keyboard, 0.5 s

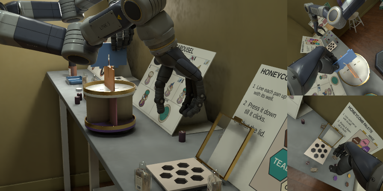R 65 231 771, -16 98 -6, 92 17 36, 40, tips 15 19 124, 21 74 125, 4 74 126, -13 75 122, -28 77 110. L -92 149 1195, -2 100 -1, -20 1 98, 0, tips 15 -39 125, 21 -54 126, 5 -52 124, -13 -50 121, -28 -50 110. Base. Camera 431, 0 25 97, 100 0 0

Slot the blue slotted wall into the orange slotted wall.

R> x1 L> d1 f30
